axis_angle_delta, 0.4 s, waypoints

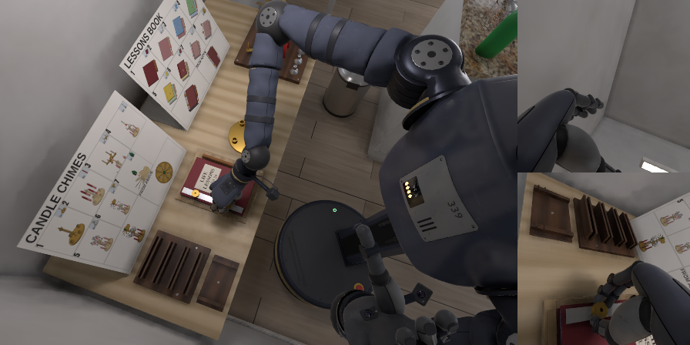R 460 -167 51, 0 0 -100, 91 42 0, 15, tips 16 32 124, 24 61 125, 6 63 123, -10 41 59, -21 40 54. L 318 82 620, 16 -70 70, -3 -71 -70, 96, tips 15 12 123, 21 -106 124, 4 -106 125, -13 -107 122, -28 -104 102. Camera 462 64 898, -12 -35 -93, -98 20 6

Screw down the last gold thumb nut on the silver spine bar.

right position: 0.2 0.0 0.1; rotation: 0.00 0.00 -1.00 49.4; gripper: 0.0; thumb: 0.1 1.8 -0.6; index: -0.2 -1.1 -0.4; middle: 0.0 -0.4 -0.2; ring: 0.0 0.1 -0.3; little: 0.0 0.1 -0.3
left position: 0.1 0.0 0.0
